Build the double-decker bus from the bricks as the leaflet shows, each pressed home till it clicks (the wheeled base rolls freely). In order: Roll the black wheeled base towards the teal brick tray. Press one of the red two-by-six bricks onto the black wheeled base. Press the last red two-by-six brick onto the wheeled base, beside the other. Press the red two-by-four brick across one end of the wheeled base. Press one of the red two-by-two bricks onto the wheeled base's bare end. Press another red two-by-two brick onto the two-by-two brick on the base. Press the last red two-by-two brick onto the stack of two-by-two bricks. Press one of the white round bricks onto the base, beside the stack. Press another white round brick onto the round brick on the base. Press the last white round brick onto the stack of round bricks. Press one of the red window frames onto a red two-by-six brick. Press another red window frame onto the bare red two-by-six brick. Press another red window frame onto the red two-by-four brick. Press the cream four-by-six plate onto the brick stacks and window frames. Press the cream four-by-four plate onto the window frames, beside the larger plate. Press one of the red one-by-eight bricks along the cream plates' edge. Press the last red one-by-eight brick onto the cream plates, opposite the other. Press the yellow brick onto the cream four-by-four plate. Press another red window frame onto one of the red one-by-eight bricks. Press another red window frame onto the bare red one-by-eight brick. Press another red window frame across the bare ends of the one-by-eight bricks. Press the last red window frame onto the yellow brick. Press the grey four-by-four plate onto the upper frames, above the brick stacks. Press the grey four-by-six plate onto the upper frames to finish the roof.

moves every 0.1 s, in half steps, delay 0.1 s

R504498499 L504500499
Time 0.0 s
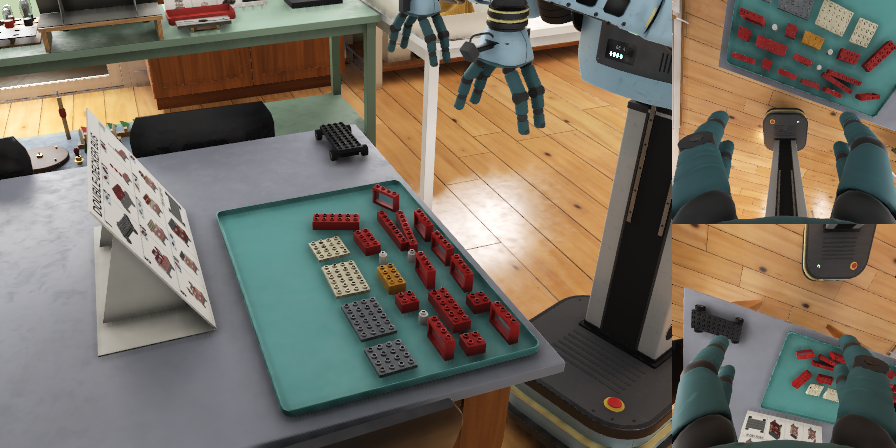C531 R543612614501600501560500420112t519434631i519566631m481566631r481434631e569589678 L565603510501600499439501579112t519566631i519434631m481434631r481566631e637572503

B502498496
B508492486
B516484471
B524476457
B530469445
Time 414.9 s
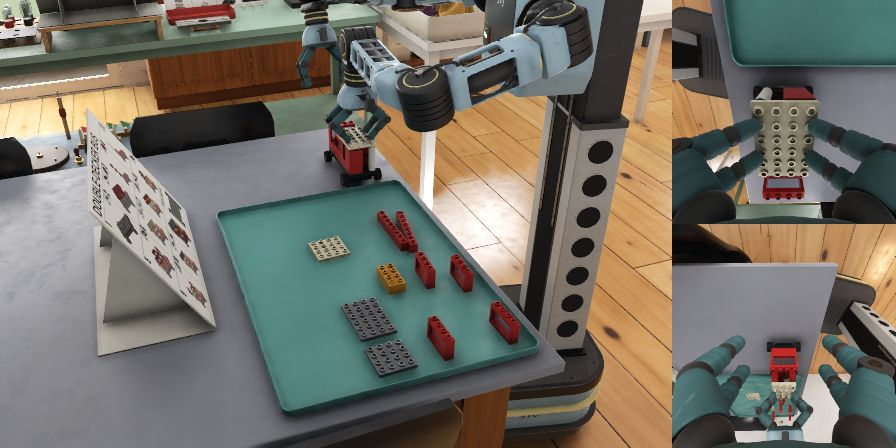C531 R491645669510594469595500530080t519452631i519548631m481548631r481452631e547608728 L509660612499600501405499469041t519529613i519472612m481472613r481529613e538609540

L503510497
L503508497
L504504495
L504502495
hold
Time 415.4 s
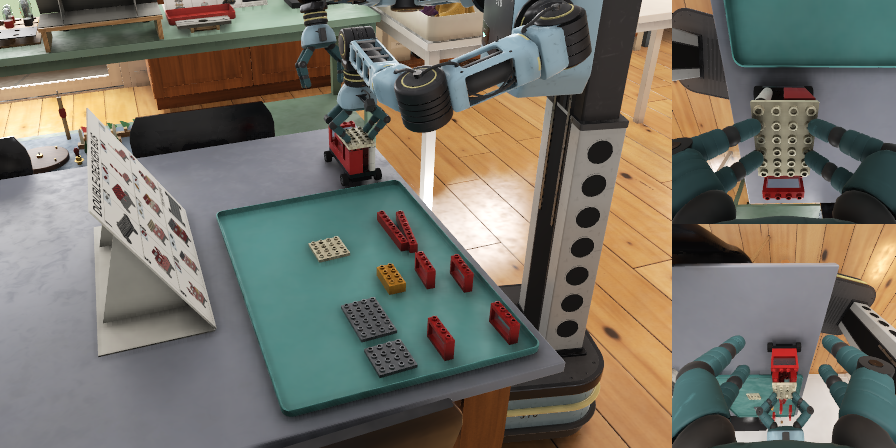C531 R491646669511594469595499530080t519452631i519548631m481548631r481452631e547608728 L509660612499600501405500469041t519529613i519472613m481472613r481529613e538609539

hold
L503502499
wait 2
L503498499
L503496499
hold
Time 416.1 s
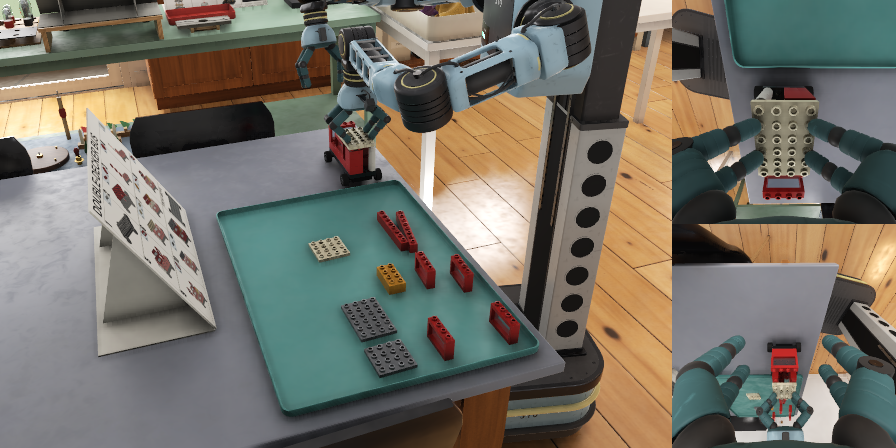C531 R491646669511594469595499530080t519452631i519548631m481548631r481452631e547608728 L510660611500600501405500469041t519529613i519472613m481472613r481529613e538609539

L503496499
hold
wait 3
L502500496
L502500496500498500500
hold
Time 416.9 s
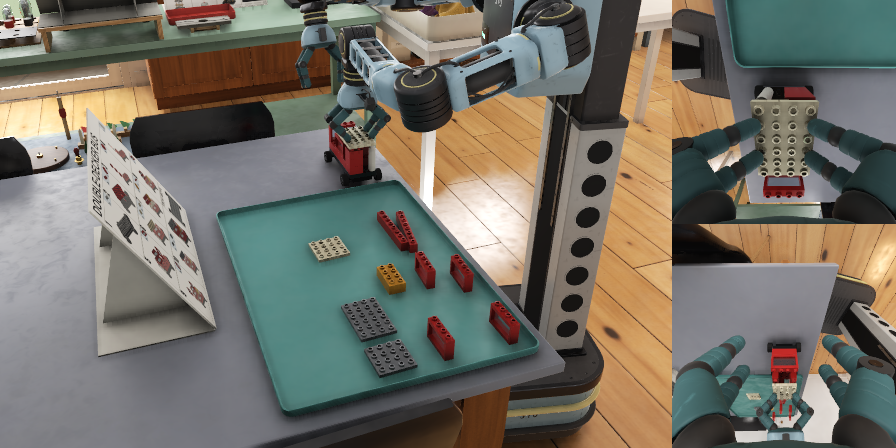C531 R491646669511594469595499530080t519452631i519548631m481548631r481452631e547608728 L510660611500600501405500469041t519529613i519472613m481471613r481529613e538609539

L502502496
hold
hold
L501502498
L503504499
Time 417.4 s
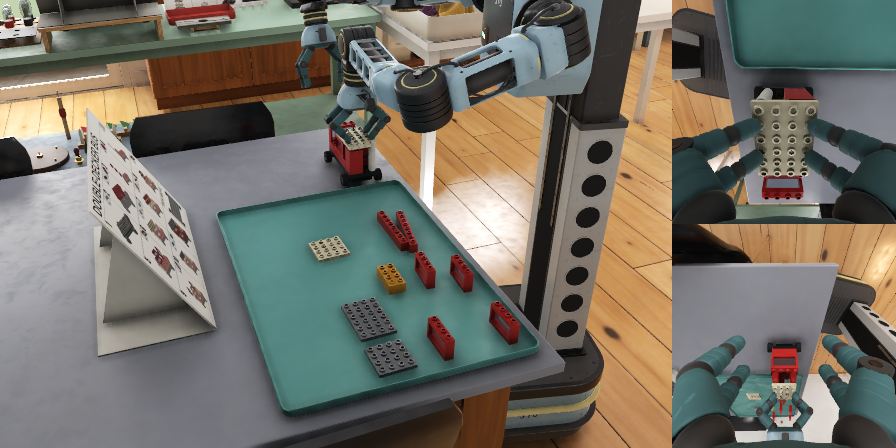C531 R491646669511594469595499530080t519452631i519548631m481548631r481452631e547608728 L510660611500600501405500468041t519529613i519472613m481471613r481529613e539609539

L503504499i500509496m500508497r500493498
L503506499
L503498499
hold
hold
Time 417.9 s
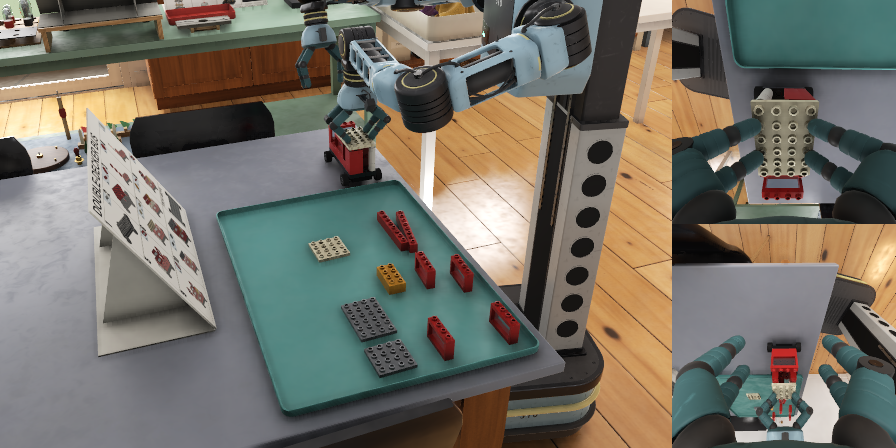C531 R491646669511594469595499530080t519452631i519548631m481548631r481452631e547608728 L510660611500600501405500468041t519529614i519472613m481472613r481529614e539609539

hold
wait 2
L503498499500502500500
hold
L503498499499502502500
L503500499
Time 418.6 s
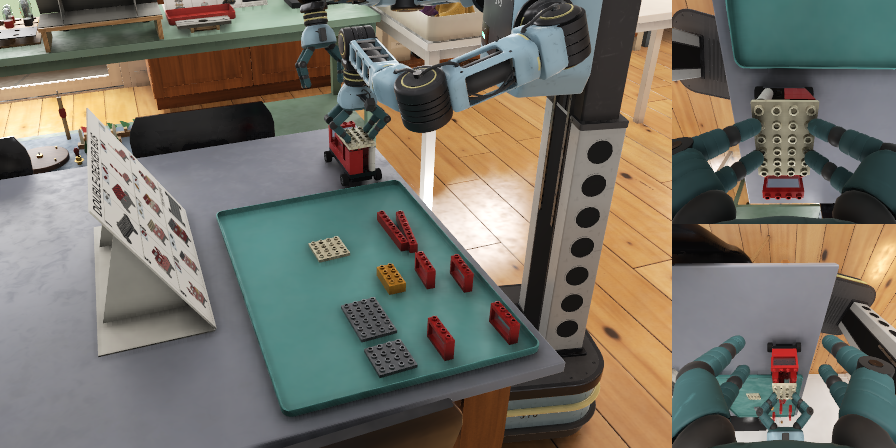C531 R491646669511594469595499530080t519452631i519548631m481548631r481452631e547608728 L510660611500600501405500469041t519529614i519472613m481472613r481529614e538609539

hold
L503500499500500500500
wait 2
L503502499
L503506499
L503510499
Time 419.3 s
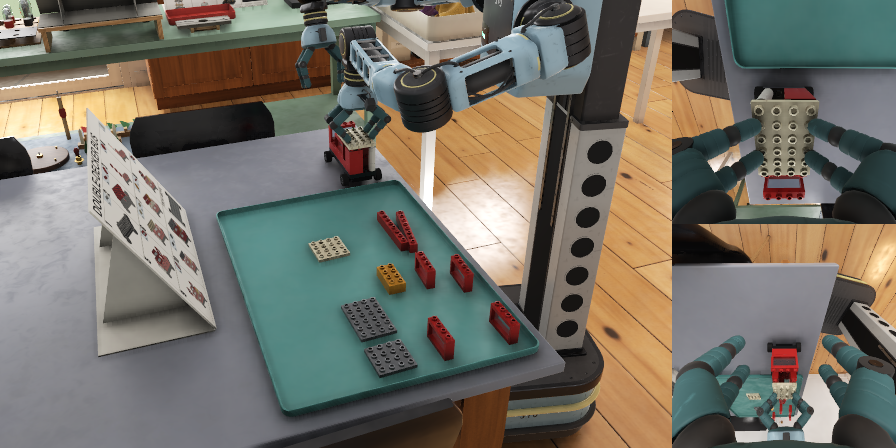C531 R491646669511594469595499530080t519452631i519548631m481548631r481452631e547608728 L510660611499600501405500469041t519529614i519472613m481472613r481529614e538609539

L503512499
hold
hold
Li500507498m500507498r500492498
L502508496
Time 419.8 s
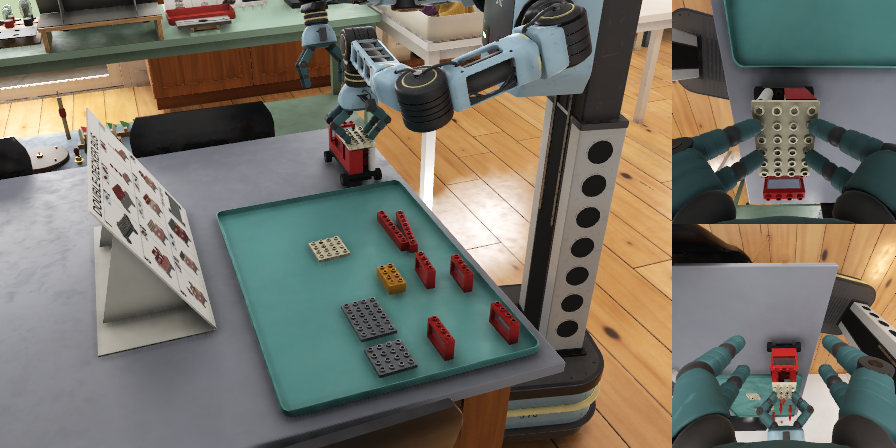C531 R491646669511594469595499530080t519452631i519548631m481548631r481452631e547608728 L510660612499600501405499469041t519529614i519472613m481472613r481529614e538609539

hold
hold
hold
hold
L503512497
L503518497
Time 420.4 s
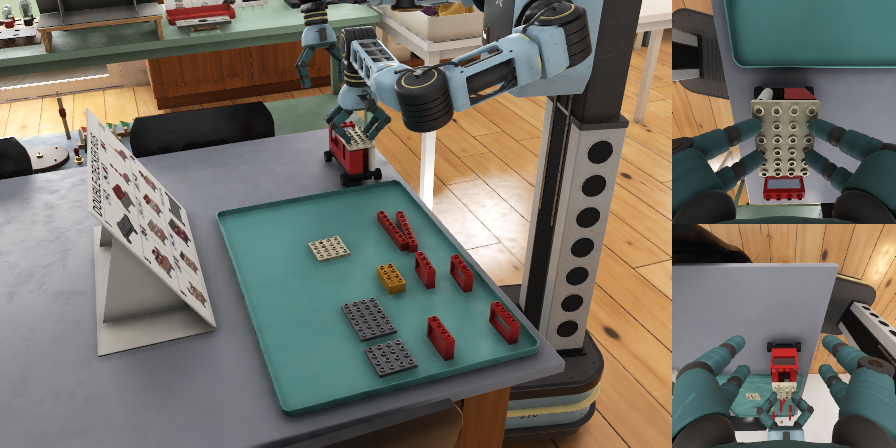C531 R491646669511594469595499530080t519452631i519548631m481548631r481452631e547608728 L510660612499600501405499469041t519529614i519472613m481472613r481529614e538609539

L503522497
L502526496
L502526496
L502528496
hold
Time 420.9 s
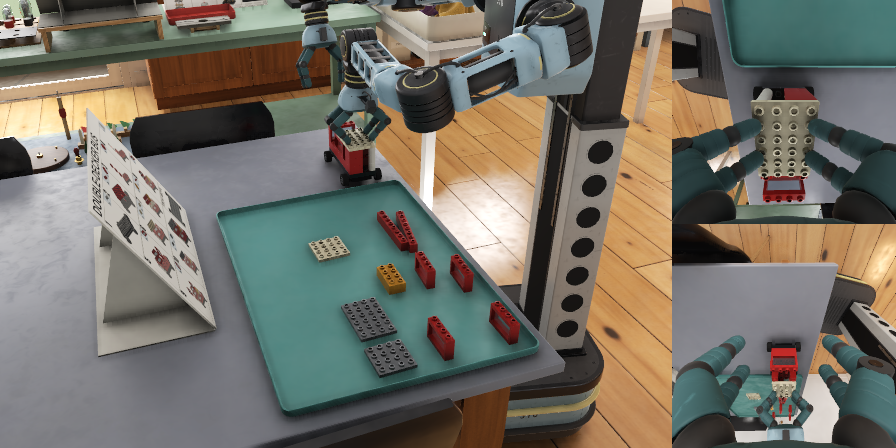C531 R491646669511594469595499530080t519452631i519548631m481548631r481452631e547608728 L510661612498600501405499469041t519529613i519472613m481472612r481529613e539610539

L503526497
hold
L503528497
hold
L502530495
